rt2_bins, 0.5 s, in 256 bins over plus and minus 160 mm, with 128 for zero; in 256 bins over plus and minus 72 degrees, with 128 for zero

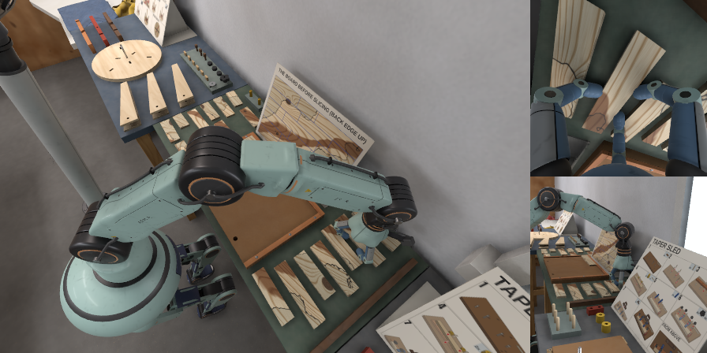R 536 -258 2, 2 0 -100, -99 -14 -2, 46, tips 0 -33 135, 25 16 135, -26 16 134. Base. Camera 208 -352 693, 23 49 -84, 90 -44 0

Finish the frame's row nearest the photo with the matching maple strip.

0 127 128 133 128 128 128 207 128 130 126 126 126 126 131 127 126 128 128 128
